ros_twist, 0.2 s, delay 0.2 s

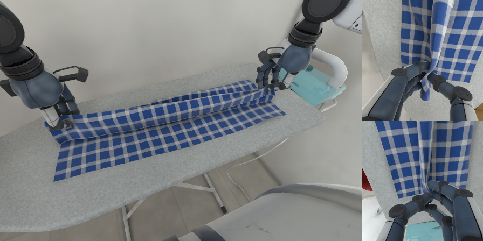R 492 -444 945, 9 0 -100, 99 -7 9, 0, tips 0 6 141, 23 18 145, 0 23 147, -23 -1 143. L 592 129 946, 9 1 -100, -99 7 -9, 0, tips 0 17 142, 23 8 143, 0 0 147, -23 -6 144. Camera 216 -30 1262, 61 -26 -75, -38 -92 0

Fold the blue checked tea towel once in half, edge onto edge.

right_twist: {linear: {x: 0.011, y: -0.001, z: -0.031}, angular: {x: -0.01, y: 0.33, z: 0.00}}
right_gripper: {position: 0.000}
right_thumb: {thumb_x: 0.000, thumb_y: 0.000, thumb_z: 0.000}
right_index: {index_x: 0.000, index_y: 0.000, index_z: 0.000}
right_middle: {middle_x: 0.000, middle_y: 0.000, middle_z: 0.000}
right_ring: {ring_x: 0.000, ring_y: 0.000, ring_z: 0.000}
left_twist: {linear: {x: 0.010, y: -0.003, z: -0.029}, angular: {x: -0.05, y: 0.34, z: 0.00}}
left_gripper: {position: 0.000}
left_thumb: {thumb_x: 0.000, thumb_y: 0.000, thumb_z: 0.000}
left_index: {index_x: 0.000, index_y: 0.000, index_z: 0.000}
left_middle: {middle_x: 0.000, middle_y: 0.000, middle_z: 0.000}
left_ring: {ring_x: 0.000, ring_y: 0.000, ring_z: 0.000}
